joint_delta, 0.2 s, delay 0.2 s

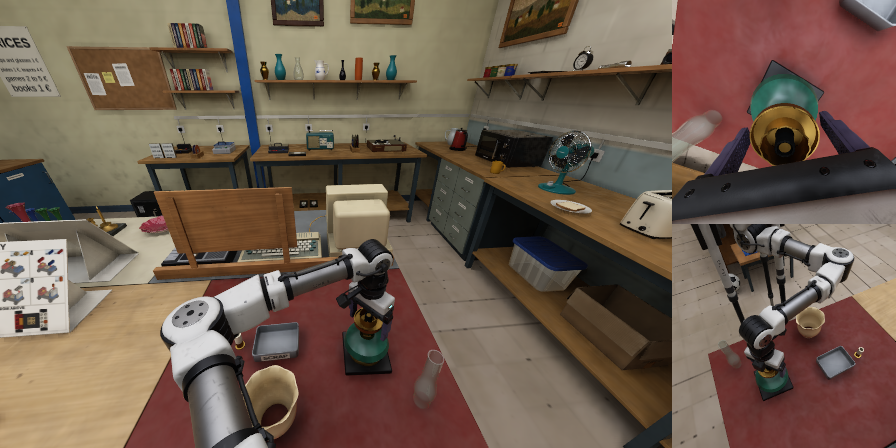R joints -37 87 87 110 -88 -94 158, 689 -146 953, 0 0 -100, 78 63 0, 95. Torso joints 690. Base. Camera 260 -10 1508, 87 -10 -49, -11 -99 0

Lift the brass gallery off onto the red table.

R500500499498499499512460
